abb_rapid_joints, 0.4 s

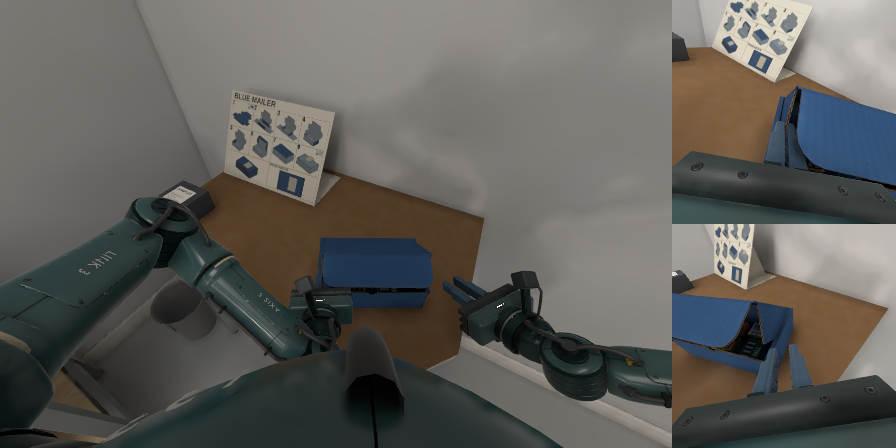R joints 80 71 -131 132 -35 -42 102, 403 -204 120, 80 39 -46, 48 -87 11, 16. L joints 70 15 -126 118 -6 -112 127, 411 67 107, 94 11 -33, 12 -99 3, 2. Torso joints 496. Base. Camera 109 8 575, 70 7 -71, 10 -99 0
T_ROB_R: MoveAbsJ [79.6,71.4,-131.2,132.3,-35.3,-42.4,102.1], vmax, fine, tool0;
T_ROB_R: g_MoveTo 15.7;
T_ROB_L: MoveAbsJ [69.6,14.7,-125.7,118.1,-6.3,-111.6,127.1], vmax, fine, tool0;
T_ROB_L: g_MoveTo 1.7;
Set_torso [495.8];
Set_base [0.0,0.0,0.0];

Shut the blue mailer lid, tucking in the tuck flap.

T_ROB_R: MoveAbsJ [105.9,76.9,-146.0,129.3,-3.0,-16.6,67.5], vmax, fine, tool0;
T_ROB_R: g_MoveTo 60.1;
T_ROB_L: MoveAbsJ [69.6,14.6,-125.5,118.0,-6.1,-111.8,126.6], vmax, fine, tool0;
T_ROB_L: g_MoveTo 0.0;
Set_torso [494.5];
Set_base [0.0,0.1,0.0];
